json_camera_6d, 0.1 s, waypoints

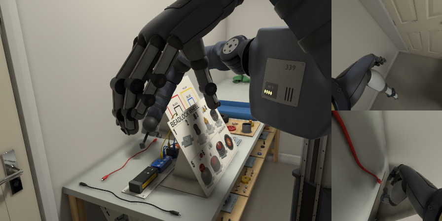R -51 132 1459, 53 38 76, -77 -16 62, 12, tips 17 28 107, 17 66 107, 7 43 74, -10 41 66, -21 39 60. L 7 -2 326, 5 95 31, 89 -18 42, 96, tips 15 12 123, 21 -106 124, 4 -106 125, -13 -107 122, -28 -104 102. Camera 600, -4 -95 -31
{"right": {"position": [-0.051, 0.132, 1.459], "rotation": [-0.360, 0.911, -0.204, -0.765, -0.163, 0.623], "gripper": 0.012, "thumb": [0.017, 0.028, 0.107], "index": [0.017, 0.066, 0.107], "middle": [0.007, 0.043, 0.074], "ring": [-0.010, 0.041, 0.066], "little": [-0.021, 0.039, 0.060]}, "left": {"position": [0.007, -0.002, 0.326], "rotation": [-0.451, -0.254, 0.856, 0.891, -0.178, 0.417], "gripper": 0.096, "thumb": [0.015, 0.012, 0.123], "index": [0.021, -0.106, 0.124], "middle": [0.004, -0.106, 0.125], "ring": [-0.013, -0.107, 0.122], "little": [-0.028, -0.104, 0.102]}}

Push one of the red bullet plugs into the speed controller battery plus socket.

{"right": {"position": [-0.050, 0.137, 1.462], "rotation": [-0.364, 0.910, -0.199, -0.766, -0.171, 0.620], "gripper": 0.013, "thumb": [0.017, 0.027, 0.107], "index": [0.017, 0.066, 0.107], "middle": [0.007, 0.043, 0.074], "ring": [-0.010, 0.041, 0.066], "little": [-0.021, 0.040, 0.059]}, "left": {"position": [0.008, -0.002, 0.327], "rotation": [-0.457, -0.253, 0.853, 0.888, -0.179, 0.423], "gripper": 0.096, "thumb": [0.015, 0.012, 0.123], "index": [0.021, -0.106, 0.124], "middle": [0.004, -0.106, 0.125], "ring": [-0.013, -0.107, 0.122], "little": [-0.028, -0.104, 0.102]}}
